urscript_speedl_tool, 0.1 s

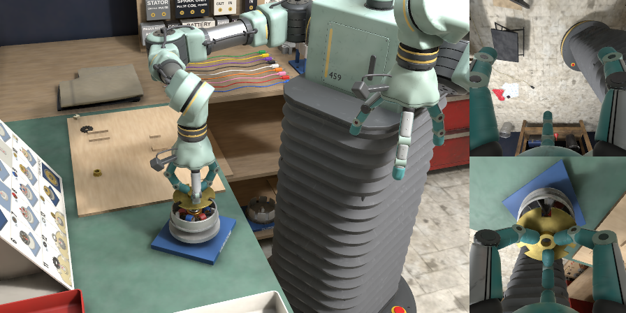R -76 701 929, 0 100 -1, -19 1 98, 22, tips 0 -21 132, 15 9 132, -15 10 133. L 287 468 769, 0 100 0, -73 0 68, 142, tips 0 82 147, 71 -41 147, -71 -41 147. Base. Camera 1601, 1 54 84, 100 -2 0

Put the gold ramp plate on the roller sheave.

speedl(in_tool([0.003, -0.002, 0.023, 0.00, 0.00, 0.00]), a=5) # right
rq_move(242) # right
set_thumb([0.000, 0.000, 0.000]) # right
set_index([0.000, 0.000, 0.000]) # right
set_middle([0.000, 0.000, 0.000]) # right
speedl(in_tool([0.000, 0.000, 0.000, 0.00, 0.00, 0.00]), a=5) # left
rq_move(0) # left
set_thumb([0.000, 0.000, 0.000]) # left
set_index([0.000, 0.000, 0.000]) # left
set_middle([0.000, 0.000, 0.000]) # left
set_base([0.000, 0.000, 0.00])
